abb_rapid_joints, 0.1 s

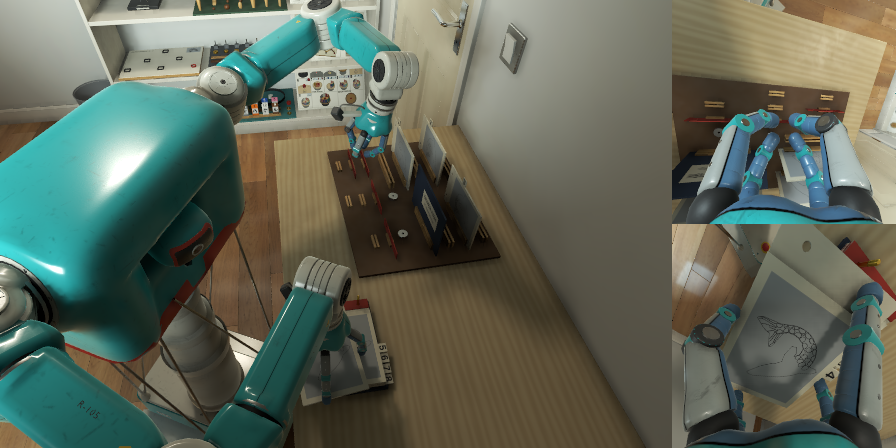R joints 81 32 -72 105 83 -89 67, 395 -53 835, 0 1 -100, 93 36 0, 114, tips 0 -65 123, 90 0 114, 0 63 123, -85 0 116. L joints 69 90 -54 120 113 -105 41, 324 380 956, -28 5 -96, -95 14 29, 20, tips 0 17 123, 16 0 123, 0 -17 123, -17 0 123. Torso joints 362. Base. Camera 526 -369 1549, -22 64 -74, 94 33 0
T_ROB_R: MoveAbsJ [81.0,32.3,-72.2,105.5,82.6,-89.5,67.2], vmax, fine, tool0;
T_ROB_R: g_MoveTo 114.4;
T_ROB_R: Set_thumb [0.0,-64.9,123.3];
T_ROB_R: Set_index [89.8,0.0,114.1];
T_ROB_R: Set_middle [0.0,62.9,123.1];
T_ROB_R: Set_ring [-85.2,0.0,116.2];
T_ROB_L: MoveAbsJ [69.0,89.7,-53.8,120.0,112.5,-105.2,41.0], vmax, fine, tool0;
T_ROB_L: g_MoveTo 19.9;
T_ROB_L: Set_thumb [0.0,16.7,123.2];
T_ROB_L: Set_index [16.5,0.0,122.9];
T_ROB_L: Set_middle [0.0,-16.6,122.8];
T_ROB_L: Set_ring [-17.0,0.0,123.3];
Set_torso [361.7];
Set_base [0.0,0.0,0.0];

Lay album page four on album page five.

T_ROB_R: MoveAbsJ [80.7,32.1,-72.5,105.3,82.2,-89.4,67.2], vmax, fine, tool0;
T_ROB_R: g_MoveTo 99.7;
T_ROB_R: Set_thumb [0.0,-61.0,124.4];
T_ROB_R: Set_index [90.4,0.0,114.0];
T_ROB_R: Set_middle [0.0,55.5,124.7];
T_ROB_R: Set_ring [-84.9,0.0,116.4];
T_ROB_L: MoveAbsJ [62.0,99.2,-55.1,128.1,102.5,-100.8,32.6], vmax, fine, tool0;
T_ROB_L: g_MoveTo 20.3;
T_ROB_L: Set_thumb [0.0,16.9,123.3];
T_ROB_L: Set_index [17.3,0.0,122.9];
T_ROB_L: Set_middle [0.0,-17.0,123.0];
T_ROB_L: Set_ring [-17.5,0.0,122.9];
Set_base [-0.1,0.0,0.0];
